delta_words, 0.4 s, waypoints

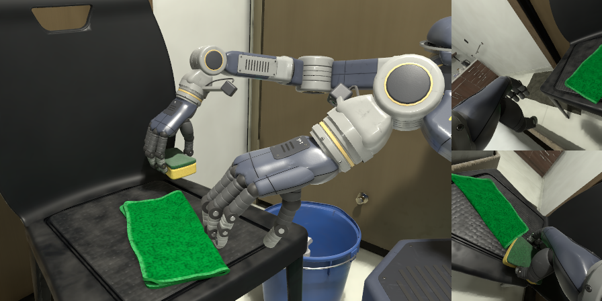R -113 400 891, 0 100 0, -74 0 -67, 47, tips 16 15 125, 21 76 125, 4 76 125, -13 73 122, -28 73 109. L 24 293 451, -26 96 -2, 96 26 7, 50, tips 15 -15 124, 21 -79 125, 4 -79 125, -13 -79 122, -27 -82 109. Camera 904, 0 38 92, 100 0 0

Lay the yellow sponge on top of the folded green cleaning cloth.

R right 2 up 16 near 75 cw 10 close 13t499504500i500498500m500499500r500497500l500499500 L right 0 tipaway 0 open 1t500500500i500500500m500501500r500500500l500500500
